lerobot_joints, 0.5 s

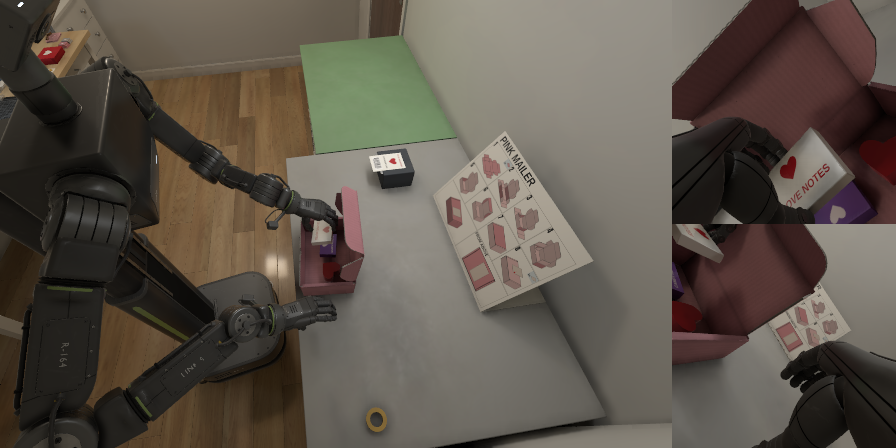R joints -47 60 12 131 0 -34 47, 383 -353 117, 35 -14 -93, 93 20 32, 67, tips 13 -1 104, 18 79 106, 3 79 105, -10 79 102, -23 80 90. L joints 22 0 -54 100 -11 -74 38, 470 -108 113, 19 -7 -98, -92 33 -20, 52, tips 13 -8 104, 17 -73 105, 4 -74 105, -10 -70 102, -23 -69 92. Torso joints 840. Base. Camera 374 -597 867, 15 54 -83, 95 -31 -3
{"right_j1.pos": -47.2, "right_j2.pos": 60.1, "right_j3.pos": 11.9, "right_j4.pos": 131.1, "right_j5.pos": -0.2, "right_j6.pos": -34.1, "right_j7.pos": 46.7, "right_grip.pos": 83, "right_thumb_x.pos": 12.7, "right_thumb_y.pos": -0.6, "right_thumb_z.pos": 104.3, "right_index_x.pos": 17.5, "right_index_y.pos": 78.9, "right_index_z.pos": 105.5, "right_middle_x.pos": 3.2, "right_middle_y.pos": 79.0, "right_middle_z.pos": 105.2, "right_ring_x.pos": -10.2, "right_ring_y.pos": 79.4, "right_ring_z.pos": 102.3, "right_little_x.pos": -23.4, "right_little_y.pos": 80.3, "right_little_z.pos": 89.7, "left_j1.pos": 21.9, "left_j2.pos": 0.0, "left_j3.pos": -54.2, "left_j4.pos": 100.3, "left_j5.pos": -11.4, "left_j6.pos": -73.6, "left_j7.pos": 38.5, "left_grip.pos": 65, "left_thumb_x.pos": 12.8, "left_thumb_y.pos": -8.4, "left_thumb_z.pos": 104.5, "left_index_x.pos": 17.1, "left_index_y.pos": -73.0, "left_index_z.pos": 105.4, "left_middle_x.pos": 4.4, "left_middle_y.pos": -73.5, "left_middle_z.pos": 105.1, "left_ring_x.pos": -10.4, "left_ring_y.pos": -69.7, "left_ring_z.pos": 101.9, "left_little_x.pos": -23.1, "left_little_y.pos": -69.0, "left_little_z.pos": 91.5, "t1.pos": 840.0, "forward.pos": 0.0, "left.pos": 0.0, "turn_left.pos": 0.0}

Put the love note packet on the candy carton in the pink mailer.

{"right_j1.pos": -47.1, "right_j2.pos": 60.1, "right_j3.pos": 11.8, "right_j4.pos": 131.0, "right_j5.pos": -0.3, "right_j6.pos": -34.0, "right_j7.pos": 46.7, "right_grip.pos": 83, "right_thumb_x.pos": 12.9, "right_thumb_y.pos": -1.1, "right_thumb_z.pos": 104.4, "right_index_x.pos": 17.5, "right_index_y.pos": 78.7, "right_index_z.pos": 105.5, "right_middle_x.pos": 3.3, "right_middle_y.pos": 78.8, "right_middle_z.pos": 105.2, "right_ring_x.pos": -10.1, "right_ring_y.pos": 79.4, "right_ring_z.pos": 102.3, "right_little_x.pos": -23.2, "right_little_y.pos": 79.6, "right_little_z.pos": 89.7, "left_j1.pos": 23.5, "left_j2.pos": -1.5, "left_j3.pos": -56.6, "left_j4.pos": 96.4, "left_j5.pos": -12.4, "left_j6.pos": -73.8, "left_j7.pos": 39.3, "left_grip.pos": 46, "left_thumb_x.pos": 13.9, "left_thumb_y.pos": -38.6, "left_thumb_z.pos": 97.7, "left_index_x.pos": 17.3, "left_index_y.pos": -54.5, "left_index_z.pos": 103.5, "left_middle_x.pos": 4.8, "left_middle_y.pos": -63.9, "left_middle_z.pos": 103.5, "left_ring_x.pos": -10.2, "left_ring_y.pos": -66.4, "left_ring_z.pos": 102.2, "left_little_x.pos": -23.2, "left_little_y.pos": -69.0, "left_little_z.pos": 91.5, "t1.pos": 840.5, "forward.pos": 0.0, "left.pos": -0.1, "turn_left.pos": 0.0}
